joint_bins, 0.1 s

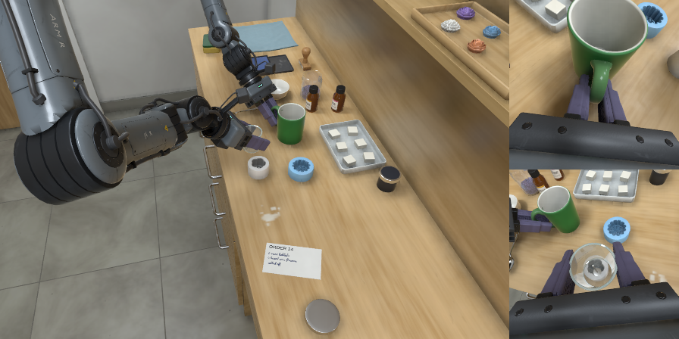R joints 25 48 -97 110 29 -34 -137, 352 -92 897, 63 41 -65, 55 -84 0, 53. L joints 26 38 -92 81 14 -11 -131, 411 105 793, 55 -51 -66, -68 -73 0, 18. Torso joints 596. Base. Camera 356 -794 1522, -1 69 -72, 100 1 -1

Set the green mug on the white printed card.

131 130 130 126 122 130 133 94 129 130 128 133 127 126 128 0 128 128 128 128
